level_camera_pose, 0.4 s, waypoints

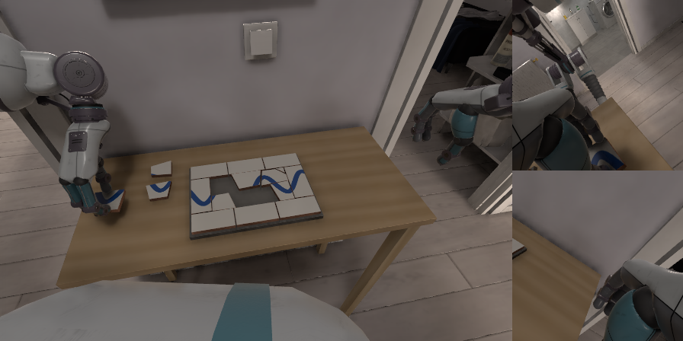R 385 379 446, 0 100 1, -17 -1 98, 56, tips 21 20 153, 30 96 155, 6 96 155. L -355 457 374, -1 100 0, -9 0 100, 37, tips 22 -31 153, 30 -87 154, 6 -90 155. Camera 525, -1 71 70, 100 1 0
R596595361500600501483499598056t500500500i500500500m500500500 L411614343499600500491500600037t500500500i500500500m500500500

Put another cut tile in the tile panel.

R596594362500600501482499598056 L425614347500600500433500574022t501490498i500505499m500505499
